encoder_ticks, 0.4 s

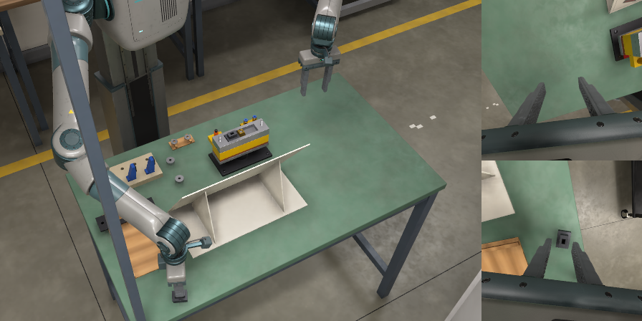R joints 70 36 -88 54 -97 73 -38, 730 -397 71, -1 1 -100, 83 -56 -1, 42. L joints 93 65 -113 119 81 -71 -149, 490 374 187, 0 0 -100, -41 -91 1, 68. Torso joints 897. Base. Camera 1385 -773 1506, -47 43 -77, 66 76 2
2841,2462,1052,2658,941,2873,1617,42,3104,2791,761,3402,2968,1236,352,68,897,0,0,2048

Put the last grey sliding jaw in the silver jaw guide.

2827,2450,1053,2625,938,2850,1603,42,3104,2791,761,3402,2969,1236,352,68,897,0,0,2048
